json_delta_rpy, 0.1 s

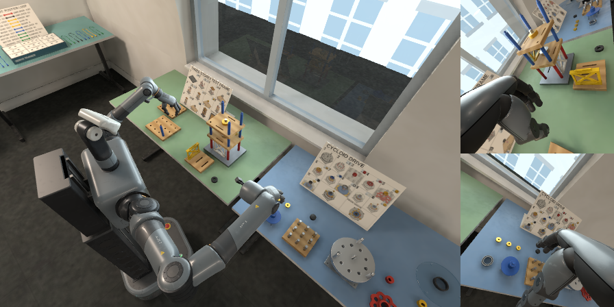R 538 -360 305, 0 0 -100, 100 0 0, 96, tips 17 -13 122, 29 106 123, 6 107 125, -18 107 121. L 440 441 230, 2 -1 -100, -87 48 -2, 33, tips 17 -22 123, 26 -72 125, 6 -72 124, -13 -40 66. Base. Camera 140 -670 1207, 35 52 -78, 85 -52 3

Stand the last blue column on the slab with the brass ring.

{"left": {"position": {"x": -15.0, "y": 11.7, "z": -13.7}, "rotation": {"roll": 0.4, "pitch": 0.6, "yaw": 0.1}}}
